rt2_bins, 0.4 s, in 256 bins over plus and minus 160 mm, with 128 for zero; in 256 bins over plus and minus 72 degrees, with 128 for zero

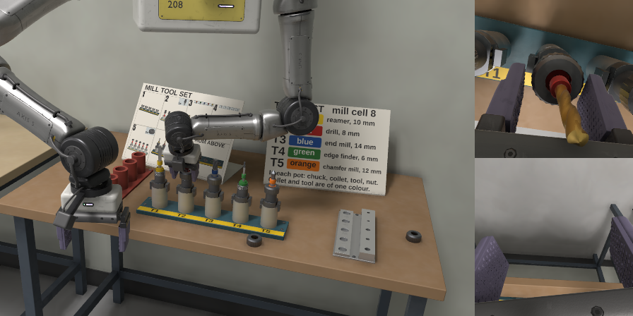R 482 -270 240, 1 0 -100, -25 -97 -1, 94. L -7 -15 140, -36 19 -91, 46 89 0, 50. Base. Camera 1295 -259 736, -89 27 -38, 27 96 6

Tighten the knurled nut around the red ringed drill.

0 128 128 128 128 128 128 0 130 133 129 128 128 175 160 128 128 128
